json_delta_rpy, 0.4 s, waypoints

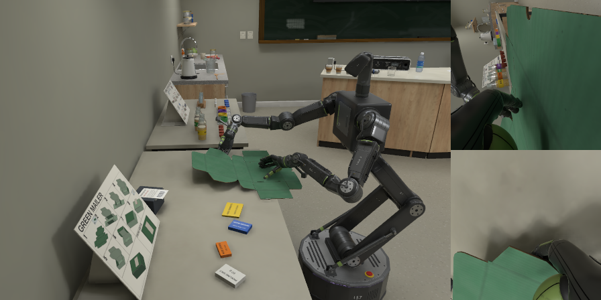R 728 -122 885, 33 94 -10, 28 -20 -94, 61, tips 15 9 124, 21 84 125, 4 85 125, -13 85 122, -27 88 109. L 494 25 809, 83 -3 -56, 0 100 -5, 96, tips 9 17 121, 17 -109 122, 4 -106 125, -13 -107 121, -28 -104 102. Base. Camera 753 1663 1610, -3 -93 -38, -100 4 -1

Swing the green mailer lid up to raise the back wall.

{"right": {"position": {"x": -0.2, "y": 0.1, "z": 0.2}, "rotation": {"roll": 0.0, "pitch": 0.3, "yaw": 0.0}, "grip": 0.62, "thumb": {"thumb_x": 0.0, "thumb_y": -0.6, "thumb_z": 0.0}, "index": {"index_x": -0.1, "index_y": 0.0, "index_z": -0.2}, "middle": {"middle_x": 0.0, "middle_y": -0.3, "middle_z": 0.0}, "ring": {"ring_x": 0.0, "ring_y": -0.2, "ring_z": 0.0}, "little": {"little_x": -0.2, "little_y": -2.1, "little_z": 1.0}}, "left": {"position": {"x": 4.4, "y": 2.8, "z": -9.7}, "rotation": {"roll": 0.4, "pitch": 0.9, "yaw": 0.2}, "grip": 0.99, "thumb": {"thumb_x": 14.6, "thumb_y": -6.4, "thumb_z": 2.5}, "index": {"index_x": 6.9, "index_y": 6.8, "index_z": 2.7}, "middle": {"middle_x": 0.2, "middle_y": 0.2, "middle_z": -0.1}, "ring": {"ring_x": 0.1, "ring_y": 0.8, "ring_z": 0.8}, "little": {"little_x": 0.2, "little_y": 0.9, "little_z": 0.4}}}
